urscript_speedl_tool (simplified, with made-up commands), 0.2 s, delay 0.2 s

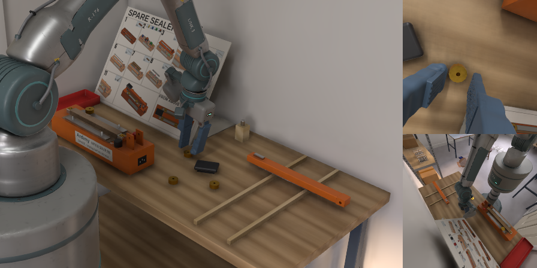R -10 862 1563, -11 99 10, -73 -15 67, 31. Base. Camera 895, 2 47 88, 100 -4 0

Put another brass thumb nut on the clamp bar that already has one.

speedl(in_tool([-0.001, 0.003, 0.004, 0.00, 0.00, 0.00]), a=5)
rq_move(167)
set_base([0.000, 0.000, 0.00])
